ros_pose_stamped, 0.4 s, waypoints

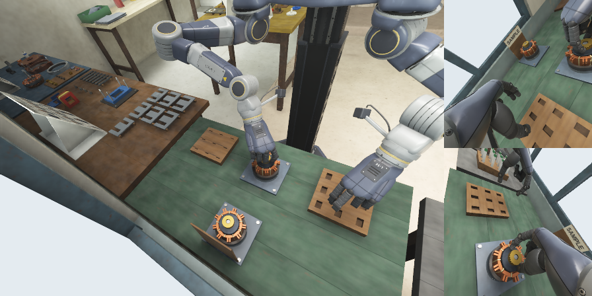R 425 1 894, 0 0 -100, 67 74 0, 6, tips -4 32 124, 33 62 125, 7 44 69, -9 41 62, -21 40 56. L 464 242 922, 0 0 -100, -91 43 0, 64, tips 15 -7 124, 23 -86 125, 6 -86 125, -10 -40 66, -21 -39 60. Base. Camera 780 165 1441, -46 -45 -77, -53 83 -17
right_pose: {position: {x: 0.4252, y: 0.0007, z: 0.8937}, orientation: {x: -0.358, y: -0.934, z: 0.002, w: 0.000}}
right_gripper: {position: 0.0062}
right_thumb: {thumb_x: -0.0038, thumb_y: 0.0320, thumb_z: 0.1240}
right_index: {index_x: 0.0331, index_y: 0.0623, index_z: 0.1248}
right_middle: {middle_x: 0.0066, middle_y: 0.0443, middle_z: 0.0690}
right_ring: {ring_x: -0.0094, ring_y: 0.0411, ring_z: 0.0620}
right_little: {little_x: -0.0213, little_y: 0.0403, little_z: 0.0559}
left_pose: {position: {x: 0.4635, y: 0.2423, z: 0.9217}, orientation: {x: 0.536, y: -0.844, z: -0.001, w: 0.002}}
left_gripper: {position: 0.0640}
left_thumb: {thumb_x: 0.0151, thumb_y: -0.0073, thumb_z: 0.1245}
left_index: {index_x: 0.0234, index_y: -0.0863, index_z: 0.1254}
left_middle: {middle_x: 0.0061, middle_y: -0.0864, middle_z: 0.1251}
left_ring: {ring_x: -0.0099, ring_y: -0.0403, ring_z: 0.0656}
left_little: {little_x: -0.0213, little_y: -0.0388, little_z: 0.0597}
base: {forward: 0.0000, left: 0.0000, turn_left: 0.000}

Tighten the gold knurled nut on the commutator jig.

right_pose: {position: {x: 0.4252, y: 0.0012, z: 0.8937}, orientation: {x: -0.358, y: -0.934, z: 0.002, w: 0.000}}
right_gripper: {position: 0.0000}
right_thumb: {thumb_x: 0.0060, thumb_y: 0.0389, thumb_z: 0.1242}
right_index: {index_x: 0.0274, index_y: 0.0546, index_z: 0.1231}
right_middle: {middle_x: 0.0066, middle_y: 0.0443, middle_z: 0.0683}
right_ring: {ring_x: -0.0095, ring_y: 0.0410, ring_z: 0.0612}
right_little: {little_x: -0.0208, little_y: 0.0404, little_z: 0.0551}
left_pose: {position: {x: 0.4632, y: 0.2431, z: 0.9218}, orientation: {x: 0.536, y: -0.844, z: -0.001, w: 0.001}}
left_gripper: {position: 0.0649}
left_thumb: {thumb_x: 0.0150, thumb_y: -0.0077, thumb_z: 0.1245}
left_index: {index_x: 0.0234, index_y: -0.0865, index_z: 0.1254}
left_middle: {middle_x: 0.0060, middle_y: -0.0866, middle_z: 0.1251}
left_ring: {ring_x: -0.0100, ring_y: -0.0408, ring_z: 0.0642}
left_little: {little_x: -0.0211, little_y: -0.0388, little_z: 0.0598}
base: {forward: 0.0001, left: -0.0002, turn_left: 0.000}
